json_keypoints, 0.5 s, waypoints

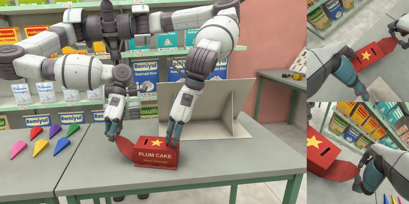R 625 45 86, -1 -16 -99, 97 -26 3, 15, tips 23 32 134, 26 80 136, 8 55 79. L 655 281 139, -58 -7 -81, -77 38 52, 119, tips 21 14 151, 30 -130 153, 6 -131 155. Base. Camera 1286 174 463, -94 4 -34, 7 100 -6
{"right": {"points": [626.0, 63.7, 204.9, 608.1, 49.2, 85.8, 641.9, 40.2, 86.9], "thumb": [23.4, 32.5, 134.0], "index": [26.0, 80.5, 136.3], "middle": [8.5, 55.4, 78.9]}, "left": {"points": [724.7, 289.0, 236.6, 601.8, 306.8, 174.9, 708.8, 254.6, 103.2], "thumb": [20.9, 14.0, 151.5], "index": [29.8, -129.8, 153.3], "middle": [5.6, -131.1, 154.6]}, "base": [0.0, 0.0, 0.000]}

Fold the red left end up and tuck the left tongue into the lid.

{"right": {"points": [619.9, 38.5, 184.1, 611.0, 31.8, 64.2, 630.5, 26.4, 64.8], "thumb": [24.8, 38.5, 131.0], "index": [27.8, 70.4, 132.0], "middle": [8.4, 55.4, 79.7]}, "left": {"points": [726.7, 288.8, 228.1, 602.4, 307.0, 169.4, 707.5, 254.5, 95.2], "thumb": [21.0, 14.0, 152.2], "middle": [5.0, -143.1, 152.2]}, "base": [0.1, 0.1, 0.000]}
